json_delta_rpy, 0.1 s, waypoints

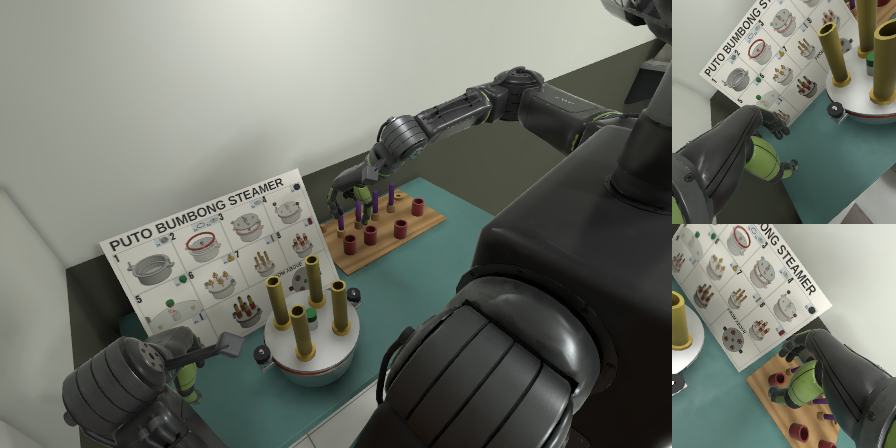R 459 -48 1014, 0 0 -100, 95 32 0, 49, tips 15 15 124, 24 79 125, 6 79 126, -10 40 66, -22 39 59. L 369 369 973, 0 0 -100, -93 35 0, 41, tips 15 -19 124, 23 -75 125, 6 -75 125, -10 -40 66, -22 -39 60. Base. Camera 11 356 1470, 61 -49 -62, -66 -75 -6

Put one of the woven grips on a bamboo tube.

{"right": {"position": {"x": 45.1, "y": -39.6, "z": -50.0}, "rotation": {"roll": 0.0, "pitch": -0.2, "yaw": -0.2}, "grip": 0.51, "thumb": {"thumb_x": 0.1, "thumb_y": -0.6, "thumb_z": 0.0}, "index": {"index_x": -0.1, "index_y": -1.3, "index_z": 0.0}, "middle": {"middle_x": -0.1, "middle_y": -0.9, "middle_z": -0.1}, "ring": {"ring_x": 0.0, "ring_y": 0.1, "ring_z": -0.5}, "little": {"little_x": 0.0, "little_y": -0.2, "little_z": 0.2}}, "left": {"position": {"x": -0.1, "y": -0.3, "z": -0.6}, "rotation": {"roll": 0.1, "pitch": 0.0, "yaw": 0.6}, "thumb": {"thumb_x": 0.1, "thumb_y": 0.2, "thumb_z": 0.1}, "index": {"index_x": 0.0, "index_y": 0.9, "index_z": -0.5}, "middle": {"middle_x": -0.5, "middle_y": 0.0, "middle_z": 0.1}, "ring": {"ring_x": -0.1, "ring_y": -0.2, "ring_z": -1.3}, "little": {"little_x": 0.1, "little_y": 0.5, "little_z": -0.3}}, "base": {"forward": 0.4, "left": 0.6, "turn_left": 0.0}}
